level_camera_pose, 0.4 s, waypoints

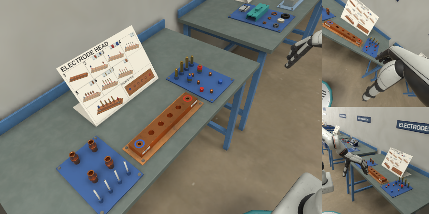R 473 545 623, 0 100 0, -66 -1 75, 136, tips 21 -16 175, 30 148 177, 6 149 178, -18 150 173, -40 147 146. Base. Camera 826, -5 73 68, 100 7 0
R618636406500600500434499575136t500500500i500500500m500500500r500500500l500500500 B500500500

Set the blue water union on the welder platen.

R618637407500600500433500575136 B586508499
